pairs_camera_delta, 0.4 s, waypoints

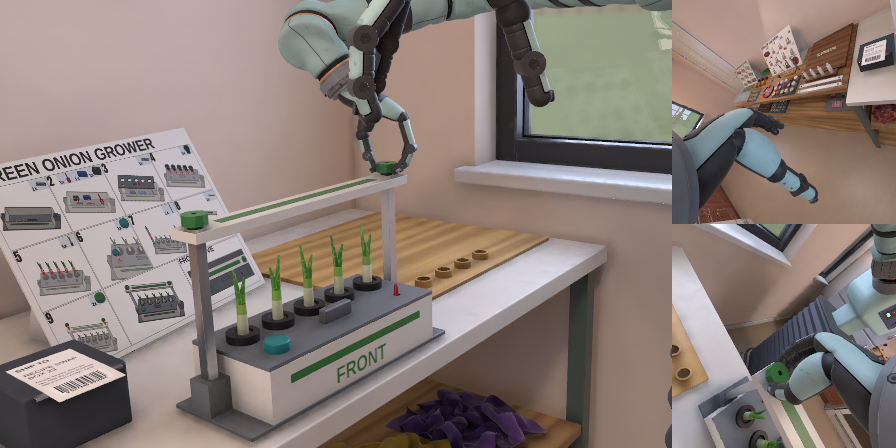R 68 -81 1063, 5 97 25, 94 4 -34, 20, tips 11 23 103, 20 56 105, 4 55 104. L 65 -70 423, 5 97 25, 97 -10 20, 81, tips 13 10 103, 18 -89 104, 3 -90 105. Base. Camera 421, -5 -97 -25

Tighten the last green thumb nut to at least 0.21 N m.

R: position x=+1 y=+0 z=+0 rotation rx=+2.2 ry=+46.9 rz=+12.2 grip=-18 thumb thumb_x=+5 thumb_y=+30 thumb_z=-12 index index_x=-3 index_y=-16 index_z=-5 middle middle_x=+0 middle_y=-15 middle_z=-6 | L: position x=+1 y=+0 z=+0 rotation rx=-0.1 ry=+0.0 rz=+0.1 | base forward=+0 left=+0 turn_left=+0.0
